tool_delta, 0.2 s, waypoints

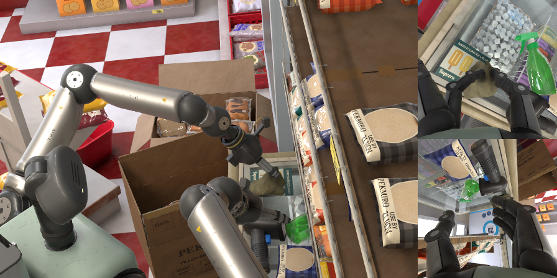R -19 1101 1126, 23 79 57, -93 0 37, 72, tips 0 -72 145, 23 17 147, 0 18 147, -23 17 147. L 33 1199 1379, 55 83 10, 40 -16 -90, 5, tips 0 12 146, 23 -105 127, 0 -10 144, -23 -103 129. Camera 2109, -7 61 79, 99 11 0

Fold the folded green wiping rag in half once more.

R500500500500500500501t500500500i500500500m500500500r500500500 L495511514494492493495t500497499i500499499m500503499r500500500
